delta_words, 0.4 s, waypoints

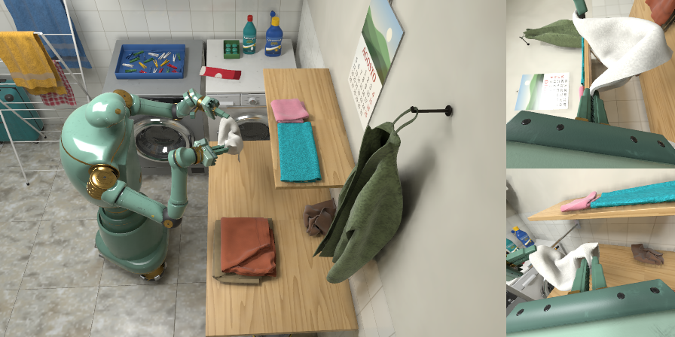R -79 1218 1025, 79 32 52, 55 0 -83, 6. L -79 1232 1226, 80 -2 -60, 19 96 21, 3. Base. Camera 2450, 3 80 60, 100 -3 0

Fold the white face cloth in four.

R left 7 down 33 near 3 tipaway 1 ccw 4 tipright 1 close 1 L left 10 up 14 away 1 tipaway 14 cw 5 tipright 4 close 2 B500500500
